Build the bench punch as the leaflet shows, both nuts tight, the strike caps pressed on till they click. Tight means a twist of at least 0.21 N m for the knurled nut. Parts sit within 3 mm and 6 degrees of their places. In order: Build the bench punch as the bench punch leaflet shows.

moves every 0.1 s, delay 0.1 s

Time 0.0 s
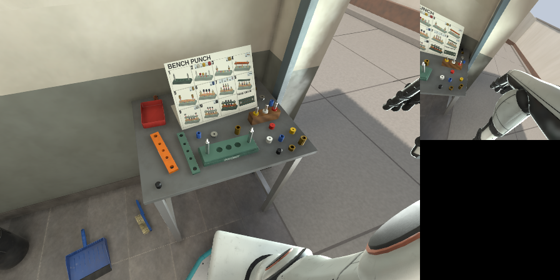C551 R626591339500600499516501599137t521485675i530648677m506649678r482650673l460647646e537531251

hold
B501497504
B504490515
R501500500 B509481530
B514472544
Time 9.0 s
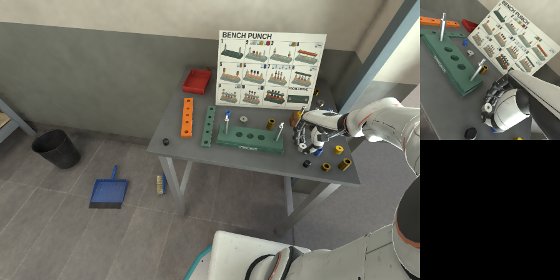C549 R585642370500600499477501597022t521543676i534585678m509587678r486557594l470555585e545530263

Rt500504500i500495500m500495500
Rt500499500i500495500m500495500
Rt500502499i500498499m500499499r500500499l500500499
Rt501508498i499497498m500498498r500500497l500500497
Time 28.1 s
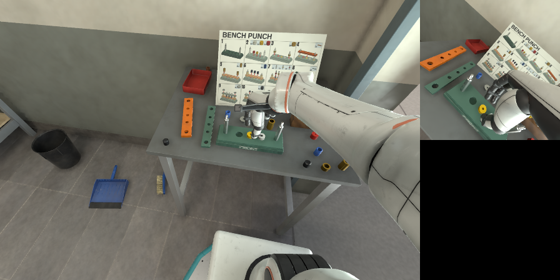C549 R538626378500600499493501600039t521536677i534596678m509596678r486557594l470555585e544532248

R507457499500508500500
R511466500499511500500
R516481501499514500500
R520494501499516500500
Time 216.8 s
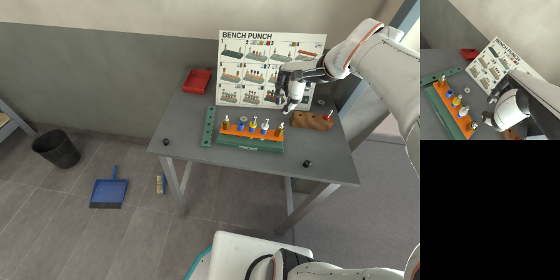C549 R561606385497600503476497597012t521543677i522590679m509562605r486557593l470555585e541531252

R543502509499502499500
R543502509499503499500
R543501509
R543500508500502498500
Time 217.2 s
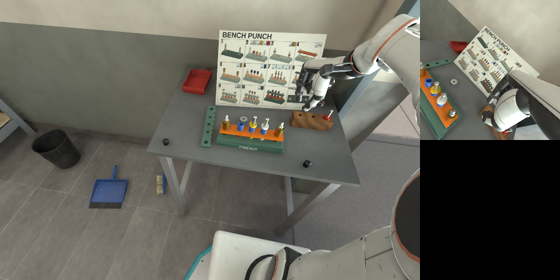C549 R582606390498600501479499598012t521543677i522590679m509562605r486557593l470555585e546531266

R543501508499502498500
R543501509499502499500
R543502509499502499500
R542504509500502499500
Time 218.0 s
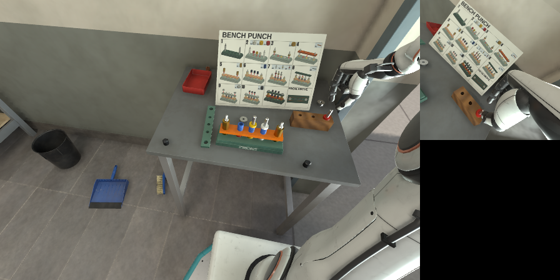C549 R613615398499600498483501599012t521543677i522590679m509562605r486557593l470555585e560535284

R501524501
R499516499
R499508499
R499502499
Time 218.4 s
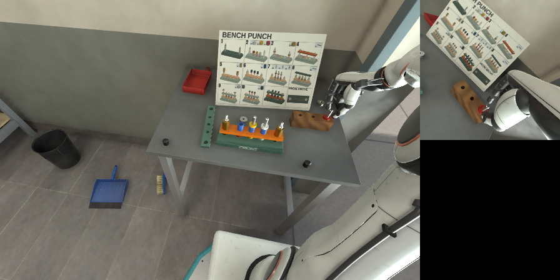C550 R615625399499600499484501599012t521543677i522590679m509562605r486557593l470555585e563536287

hold
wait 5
R499499499
hold
R499499499
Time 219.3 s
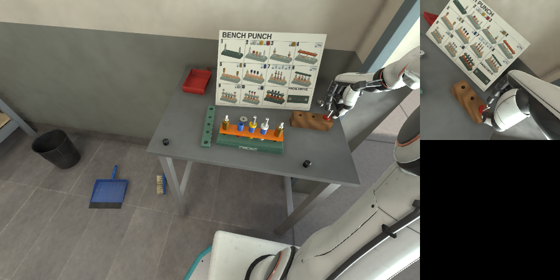C550 R614625399500600499484501599012t521543677i522590679m509562605r486557593l470555585e563536287

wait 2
Rt500505500i500493500
R499499500
Rt500505500i501493500
Rt500504500i501493500
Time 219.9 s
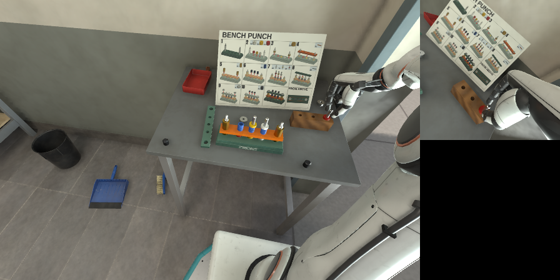C550 R614625399500600499484501599005t521547677i522584679m509562605r486557593l470555585e563536287

R500499499t500504500i501493500
Rt500504500i501493500
Rt500502499i500496498
Rt500506498i501492497m500500498r500500498l500501498
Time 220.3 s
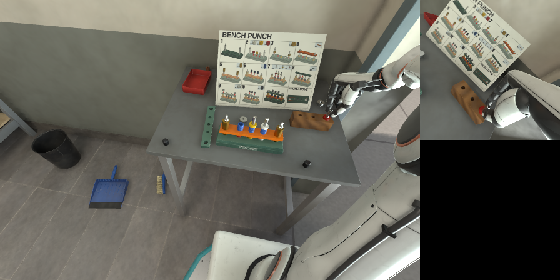C550 R614625399500600499484501599000t521549677i523579680m509562605r486557593l470555585e563536287

Rt501511496i502489495m500499495r500500496l501501496
Rt501512496i502489496r500500496
Rt502512497i502488496m500500495r500500496l501501496
Rm500500495r500500496l501501497
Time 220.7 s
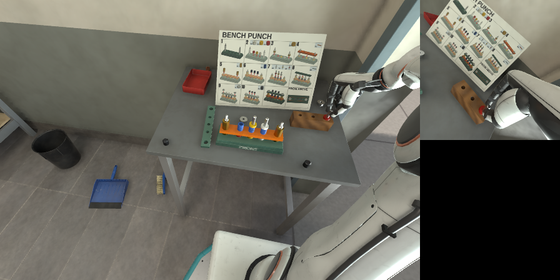C550 R614625399500600499484501599000t521550676i523578678m509561601r486557590l470556581e563536287

Rr500501496l501501497
Rm500500496r500501496l500501497
Rm500500496r500501496l500500497
Rm500500496r500501496l500501497
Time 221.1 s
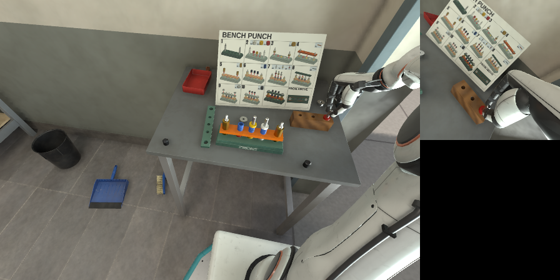C550 R614625399500600499484501599000t521550677i523578678m509561596r486558585l470558577e563536287

Rm500500496r500501496l500501497
hold
Rm500501497r499502498l500501498
hold
Rm500502498
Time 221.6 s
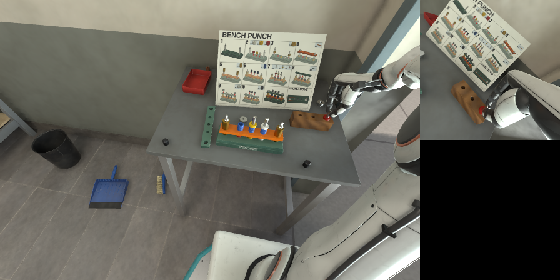C550 R614625399500600499484501599000t521550677i523578678m509563590r485560580l469559572e563536287

Rr500502499
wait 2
R500496499
R500492499
R499487499
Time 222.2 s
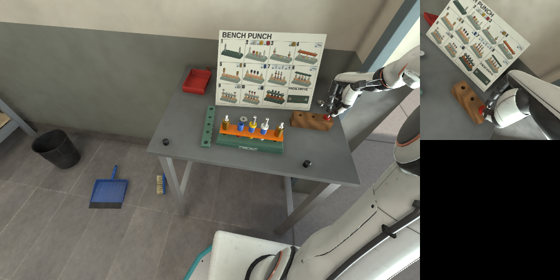C550 R614624399500600499484501599000t521550677i523578678m509564589r486561579l469559572e563536286

R499485499
R500484500
R500485499
R500485499
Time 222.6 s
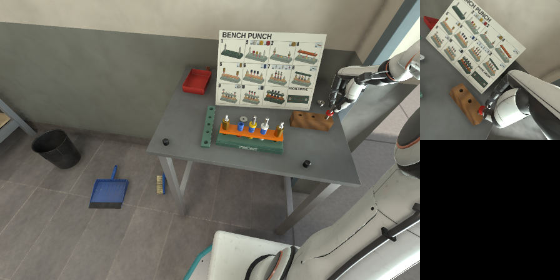C550 R614618399500600499484501599000t521550677i523578678m509564589r486561579l469559572e562536286

R500484499
R500487499
R499488499
R499484500
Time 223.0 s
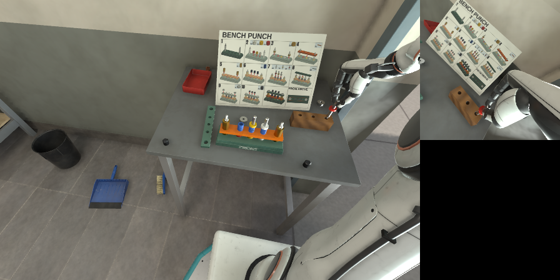C550 R614613399500600499484501599000t521550677i523578678m509564589r486561579l469559572e561535285

R497479500t503512496i502489496
R486479498500499500500
R474481498
R465487497501499500500
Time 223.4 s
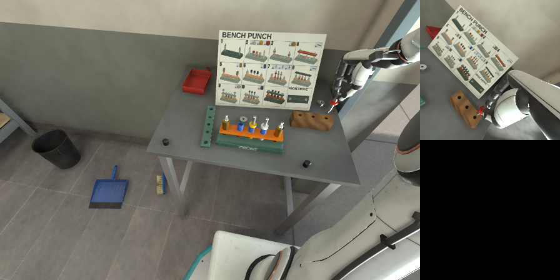C550 R610605399500600499483501599000t521550676i523578678m509564589r486561579l469559572e560535283

R460492497501498500500
R459495496501498500500
R459495497501498501500
R458495497501498501500
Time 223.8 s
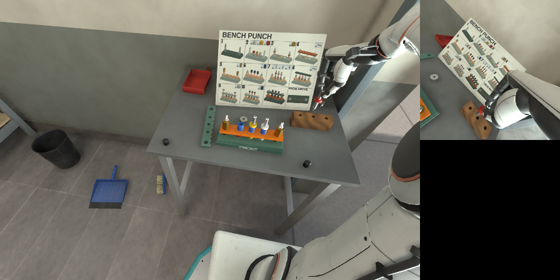C550 R593602398500600501481499598000t521551676i523578678m509564589r486561579l469559572e552532276

R459495497501498501500
R460495497
R459495496501498501500
R459496496
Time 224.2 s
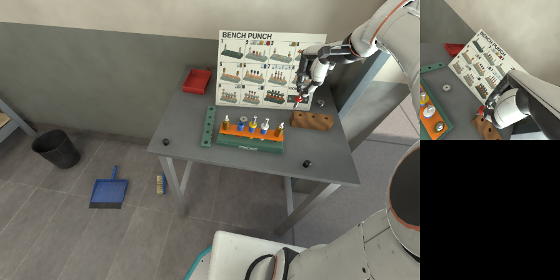C549 R575600397500600502479498598000t521551676i523578678m509564589r486561579l469559572e547531268

R459495496501498501500
R460496497502498501500
R460496497
R460496497501498501500
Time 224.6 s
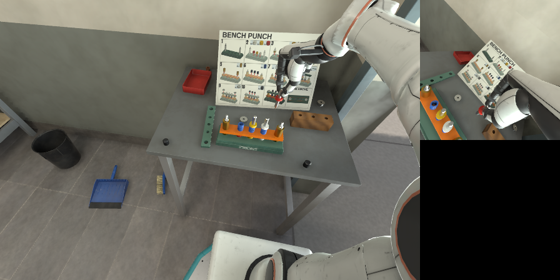C549 R557599395499600504476496597000t521551676i523578678m509564589r486561579l469559572e544530261

R460495496501498501500
R461496491
R463498485501499501500
R467499478
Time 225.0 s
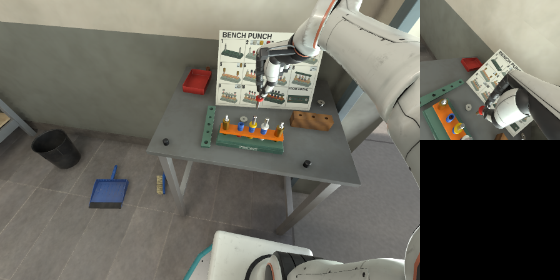C550 R540597392499600505474495597000t521551676i523578678m509564589r486561579l469559572e543531255

R471501474
R478505477
R484509482
R492511491
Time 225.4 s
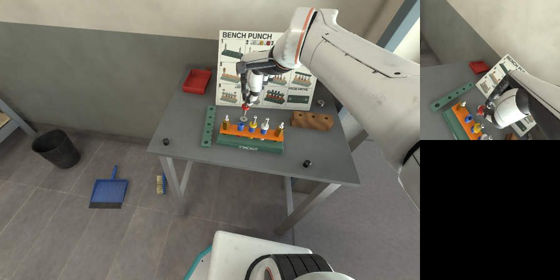C549 R528599383499600506474494596000t521551676i523578678m509564589r486561579l469559572e544532245

R498510497
hold
R501501500
Rt503511497
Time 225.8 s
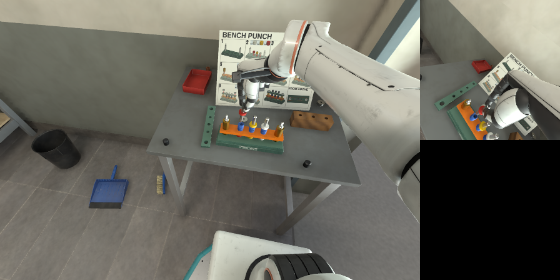C549 R527603381498600506474494596000t521551676i523578678m509564589r486561579l469559572e545532243

hold
hold
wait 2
R502499500
hold
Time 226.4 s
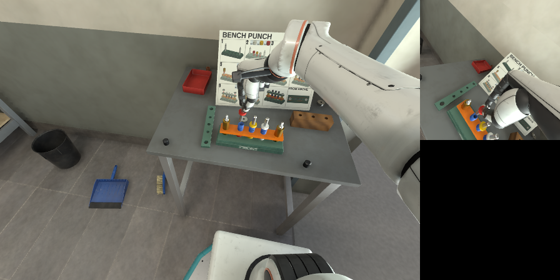C549 R527603381498600505474494596000t522550676i523578678m509564589r486561579l469559572e545532243

hold
R500500499
hold
R500499499500500499500
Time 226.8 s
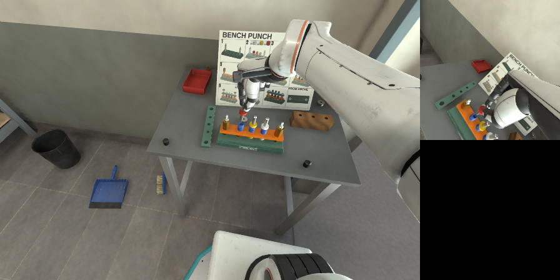C549 R527603381498600505474494596000t522550676i523578678m509564589r486561579l469559572e545532243

R501500500498500498500
R501501500496500498500
R501503500
R501503500
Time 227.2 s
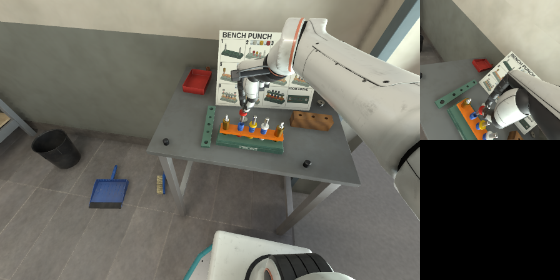C549 R527603381500600503474498596000t522550676i523578678m509564589r486561579l469559572e545532245

R500504500
R500505500
R501507499
R501507499
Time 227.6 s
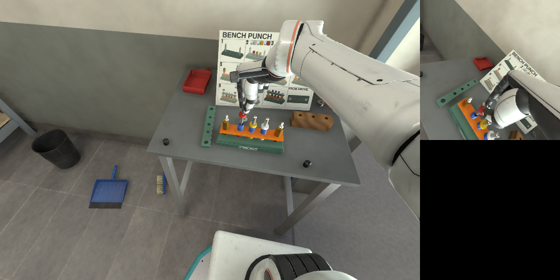C549 R527605381501600502474498596000t522550676i523578678m509564589r486561579l469559572e545532246

R501507499
R500507499
R500507499
R500505500
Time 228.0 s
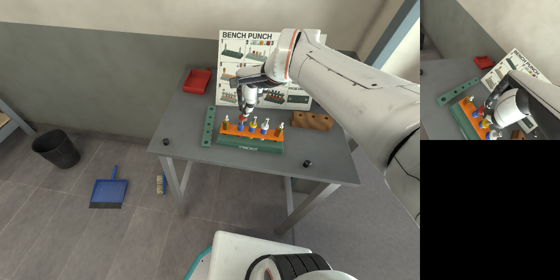C549 R527609381501600502474498596000t522550676i523578678m509564589r486561579l469559572e545532246

R500502500
hold
hold
R501500499
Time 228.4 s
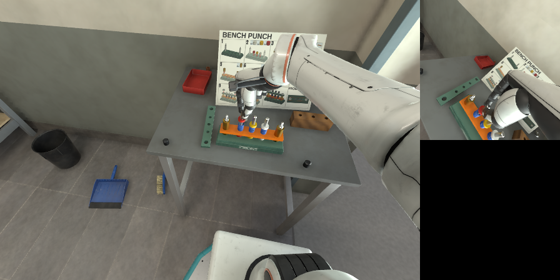C549 R527610381501600502474498596000t522550676i523578678m509564589r486561579l469559572e545532246

R501502500499500501500
R501503500
R501503500
R501502499
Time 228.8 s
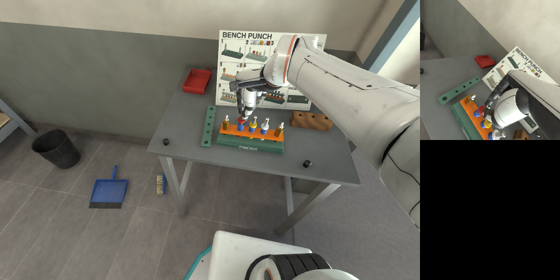C549 R527612381500600501474499596000t522550676i523578678m509564589r486561579l469559572e545532247

R501502499
R501502500
R500502500
R500502500
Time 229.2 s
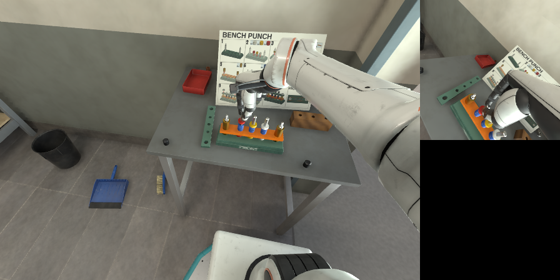C549 R527613381500600501474499596000t522550676i523578678m509564589r486561579l469559572e545532247

R501502499
hold
hold
R500499500
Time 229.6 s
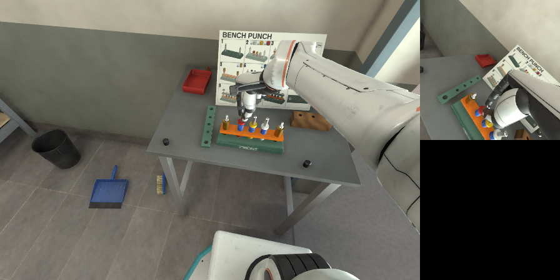C549 R527614381500600501474499596000t522550676i523578678m509564589r486561579l469559572e545532247

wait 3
R500500499
R500501499
R500501499
R500502499
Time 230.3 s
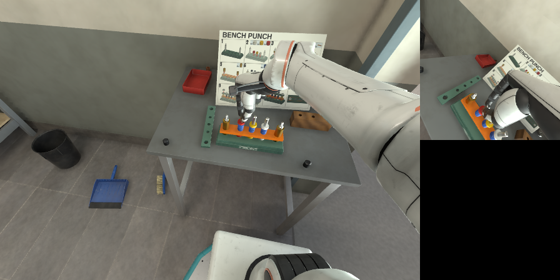C549 R527614381500600501474499596000t522550676i523578678m509564589r486561579l469559572e545532247

hold
R501501500
R501501500
hold
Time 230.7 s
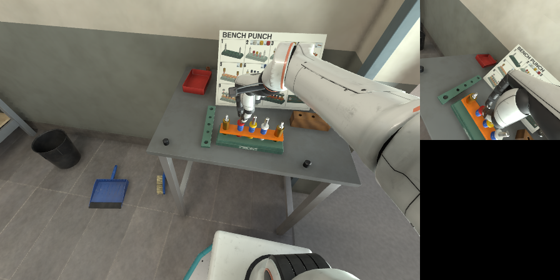C549 R527615381500600501474499596000t522550676i523578678m509564589r486561579l469559572e545532248

hold
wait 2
Rt503510498i501493498
Rt501494502i498513503m500499502r500500501
Rt500472504i497539504m500501505r500498503l501499502
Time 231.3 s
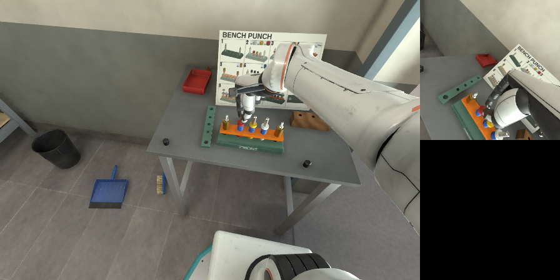C549 R527615381500600501474499596000t522550676i523578678m509564589r486561579l469559572e545532248

Rt498450502i497561499m500499506r500496505
Rt499445498i498547497m500499509r500499508l501499506
Rt500460495i502524497r500499506l501497509
Ri501514496m500500508r500499504
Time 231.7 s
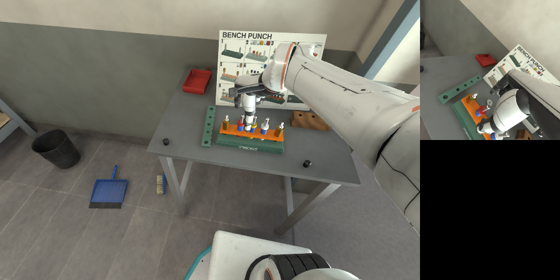C549 R527615381500600501474499596073t521505680i520634680m509563596r486558585l470558575e545532248

Rt500492498m500499506r500500503l500500504
Rr500500503l500500503
Ri500506498r500500503
R500495499t500506501i500497500r500499504
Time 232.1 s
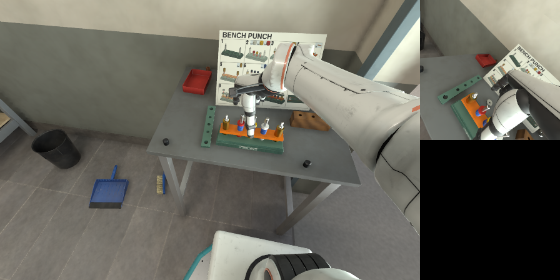C549 R527615381500600501474499596097t522484675i521643678m509562605r486558591l470556584e545532248

R500485499t500512501i500490500
R498477501500498500500t500516501
R494474504500495500500t500513500i500493498
R489480508499490500500t499512500i500493499
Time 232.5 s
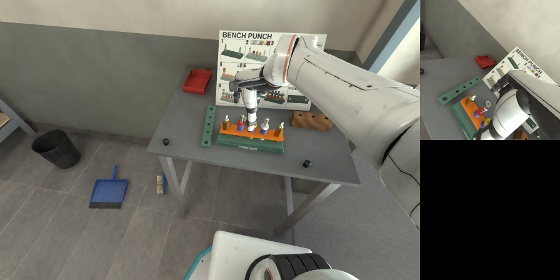C549 R526610381500600501473499596080t522496677i521633679m509561605r486557594l470556585e545532247

R485491510499486500500t499513500i500488500
R482500512500484500500t500513500i500486500
R481502513500483500500t500512500i500487500
R481502513500483501500t501509498i500487492
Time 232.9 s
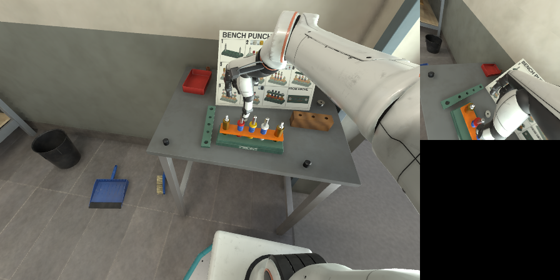C549 R520605386501600501455500589058t521512677i521621678m509561605r486557594l470556585e545531254

R481501513500483501500t500509492i501488484
R480501513500483501500t501510485i502489480
R480502513499483501500t500507486i500497491
R481503512499483501500i501498494
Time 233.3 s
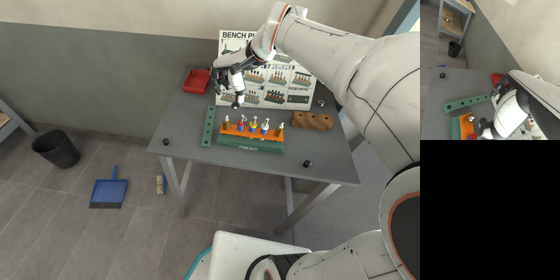C549 R511605391501600500433501574035t522526669i522603662m509561605r486557594l470556585e544531266

R481502512500483501500t501504491i500501501
R481502513500483501500t501503495i500498497
R482503512500484501500t502501498i500500499
R485507510500484501500t501500499
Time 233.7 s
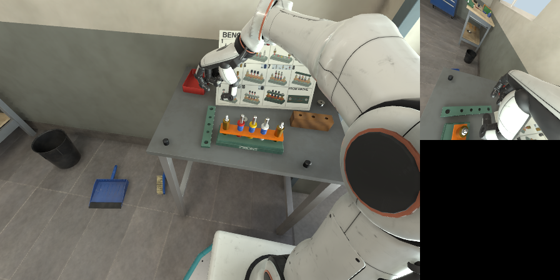C549 R502606397502600500416502554029t523532656i523602658m509561605r486557594l470556585e542532279

R489511507500483501500
R494517504500483501500t499501498
R499522501500484501500
R502525500500484501500
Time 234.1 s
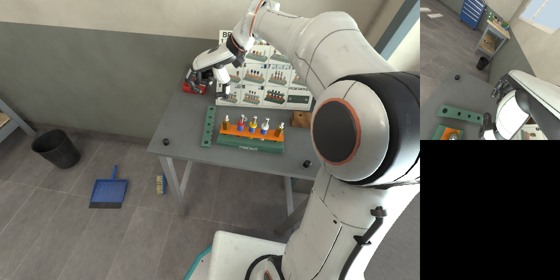C550 R496613401501600500404501528028t523532655i523602657m509561605r486557594l470556585e541536293

R503526499499483501500
R502530499499487500500
R502536499500494500500
R501536499
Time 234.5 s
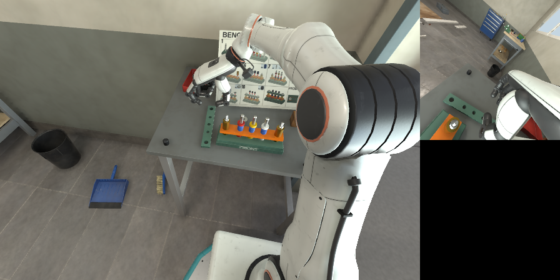C550 R497624401501600500400501508028t523532654i523602657m509561605r486557594l470556585e540540301

R501533499500500500500
R501524499
R501516498
R501508499
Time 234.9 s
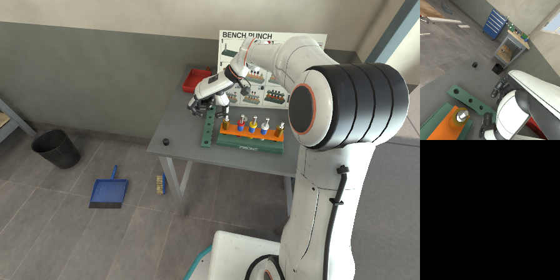C550 R497638401501600499400501506028t523532654i523602657m509561605r486557594l470556585e540542305

hold
hold
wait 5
R501498498
hold
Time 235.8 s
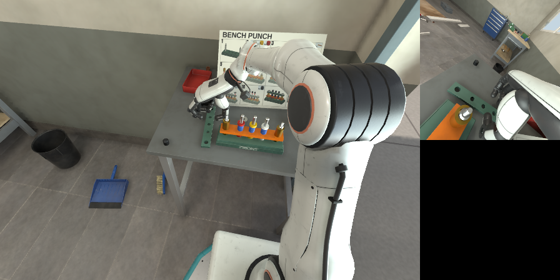C550 R497641401501600500400501507028t523532654i523602657m509561605r486557594l470556585e540542306

hold
hold
R499503498
R499507497500500501500
R499510497
